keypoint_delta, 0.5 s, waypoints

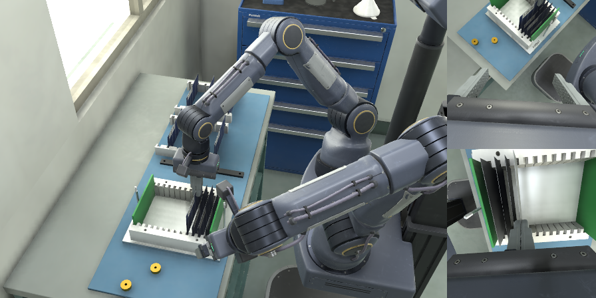R -66 936 842, -1 100 -6, -97 0 23, 0. L 11 786 567, -23 85 48, 90 0 43, 110. Base. Camera 1058, 0 68 73, 100 0 0

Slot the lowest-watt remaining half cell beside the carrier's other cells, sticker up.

R497531490503500513503500513 L500500501500500499500500499 B500500500
